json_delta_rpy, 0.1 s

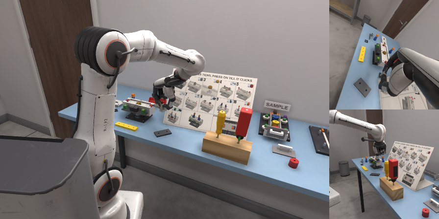R 537 -149 942, 5 4 -100, 70 71 6, 0, tips 24 51 155, 26 79 157, 9 64 89, -15 61 79, -31 59 72. Base. Camera -353 -218 1391, 89 6 -46, 8 -100 2

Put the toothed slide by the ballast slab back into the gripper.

{"arm": {"position": {"x": 16.3, "y": 16.7, "z": 3.3}, "rotation": {"roll": -0.1, "pitch": -0.1, "yaw": 2.9}}}
